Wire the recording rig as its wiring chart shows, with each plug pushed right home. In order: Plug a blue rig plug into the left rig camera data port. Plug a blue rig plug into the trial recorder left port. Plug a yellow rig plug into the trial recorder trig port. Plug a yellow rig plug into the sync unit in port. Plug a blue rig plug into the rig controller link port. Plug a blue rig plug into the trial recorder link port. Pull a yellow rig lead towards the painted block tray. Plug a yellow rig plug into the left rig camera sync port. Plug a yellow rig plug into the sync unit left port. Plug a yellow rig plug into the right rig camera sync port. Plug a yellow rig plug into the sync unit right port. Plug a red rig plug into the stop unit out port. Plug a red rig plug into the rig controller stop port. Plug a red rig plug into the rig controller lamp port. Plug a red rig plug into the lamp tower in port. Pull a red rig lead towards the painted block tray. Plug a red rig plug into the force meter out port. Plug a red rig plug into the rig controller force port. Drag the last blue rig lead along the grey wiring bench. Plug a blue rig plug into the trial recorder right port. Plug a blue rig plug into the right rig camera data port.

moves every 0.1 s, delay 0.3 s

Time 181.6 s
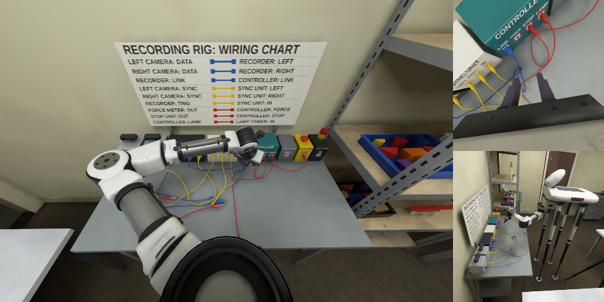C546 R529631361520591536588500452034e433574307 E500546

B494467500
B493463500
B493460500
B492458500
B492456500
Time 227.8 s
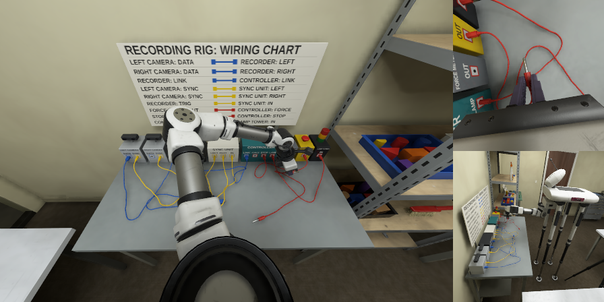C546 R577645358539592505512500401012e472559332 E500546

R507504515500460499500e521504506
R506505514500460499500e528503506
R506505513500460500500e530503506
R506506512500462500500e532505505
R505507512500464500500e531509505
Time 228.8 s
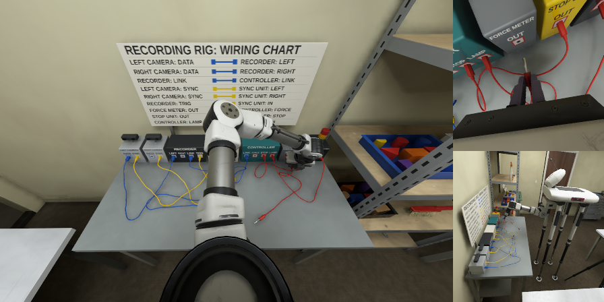C546 R584650372505592539599500487012e499557337 E500546

R500504506500499500500
R500501502
hold
hold
hold
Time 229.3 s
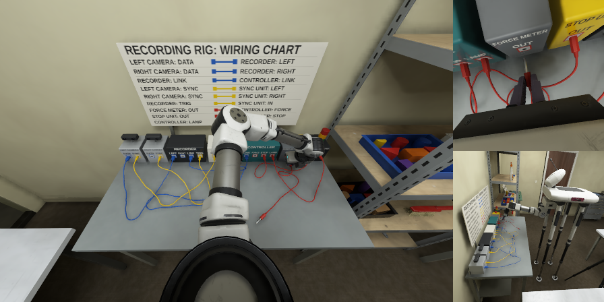C546 R585654378500592540600500500012e505561338 E500546

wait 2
R501499502
R503499504
R503500505
R503500506
R502500506
R501500505
R500500504
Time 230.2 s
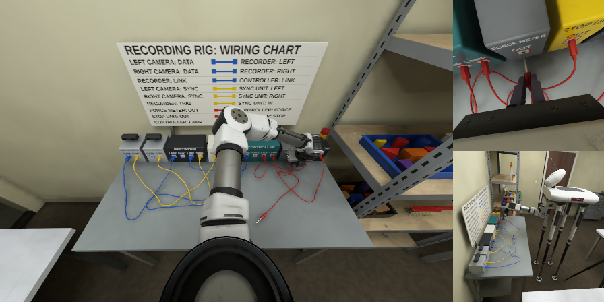C546 R586653379500592540600500500012e506562338 E500546

R500500504
R500500506
R500500507
R500500508
R500500509
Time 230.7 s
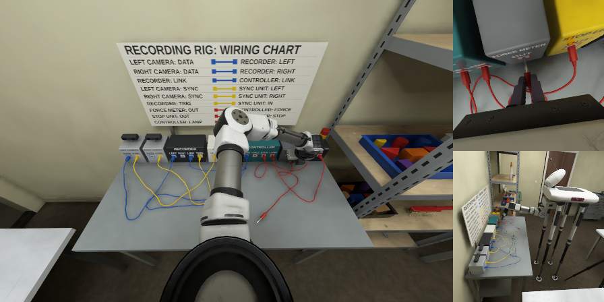C546 R586653382500592540600500500012e506563338 E500546

R500500510e504500500
R500500511
R500500512
R500500512
R500500514
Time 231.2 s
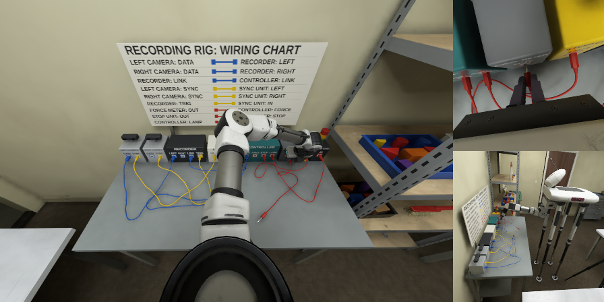C546 R587653386500592539600500500012e507564338 E500546

R500500515
hold
hold
R500500504
R500500501
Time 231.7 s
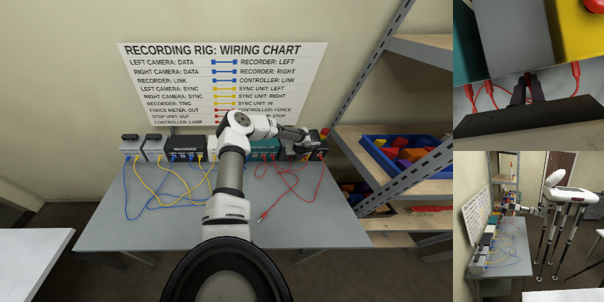C546 R586653389500592539600500500012e508565338 E500546

hold
hold
R500499501
hold
hold
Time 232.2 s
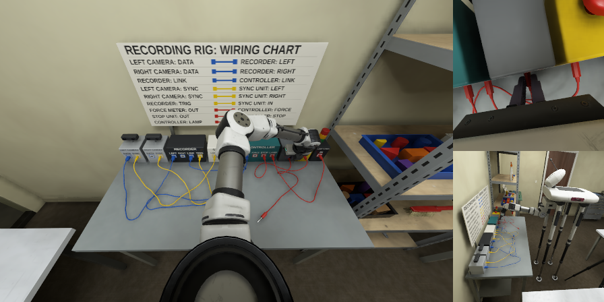C546 R586653389500592539600500500012e508565338 E500546

R500499501501500500518
hold
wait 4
R500495497500501500500
R499484492500502500500e494486498
R497476487500508500500e486479497
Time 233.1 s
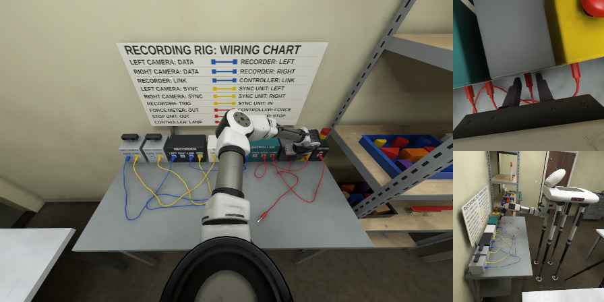C546 R586653389500592540600500500030e508565338 E500546

R495477483500517500500e477480497
R493483482500525500500e470485497
R493488483500530500500e467489496
R493492483500533500500e466492495
R493494483500533500500e468496495
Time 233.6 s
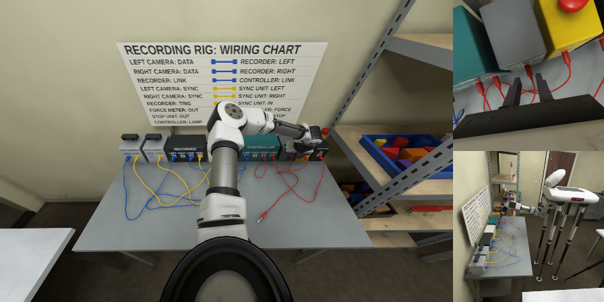C546 R585644384507592540599500483030e502558337 E500546

R493496483500533500500e469499495
R492497482500533500500
R491498481500533501500
R490498480500533501500
R489499479500533500500e476510495
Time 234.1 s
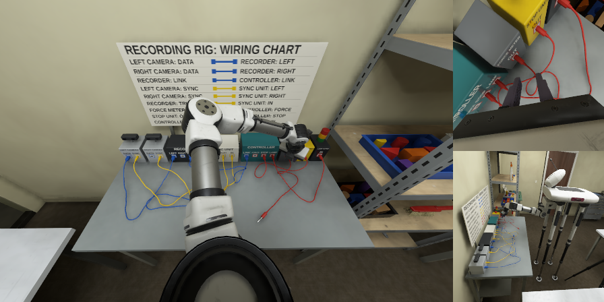C546 R581641375527591530574500432030e486554335 E500546

R489500478500533500500e477513495
R488500477500533500500e478515495
R487500476500533500500e479518495
R486500476500533500500e484518496
R486502476500533500500e488518497
